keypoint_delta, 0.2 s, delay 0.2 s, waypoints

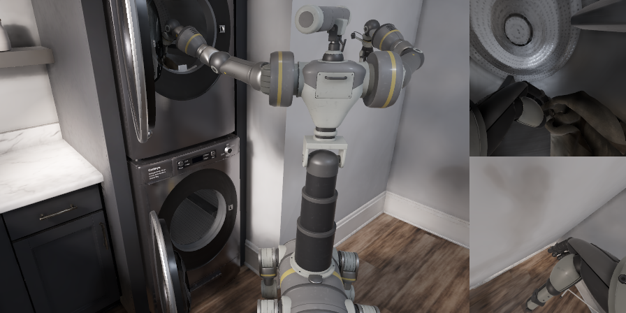R 650 268 1772, -21 95 -21, 39 28 88, 81, tips 13 -10 103, 18 89 104, 3 90 105, -11 90 102, -24 88 86. L -372 220 1723, -10 99 11, 79 15 -60, 0, tips 14 -41 101, 20 -54 107, 3 -52 105, -11 -50 104, -25 -53 93. Camera 1616, 0 40 92, 100 1 0

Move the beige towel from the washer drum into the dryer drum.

R499499500501501500501501500 L528431471543517480414468564t498552501i498464497m501463500r500460499l501464492
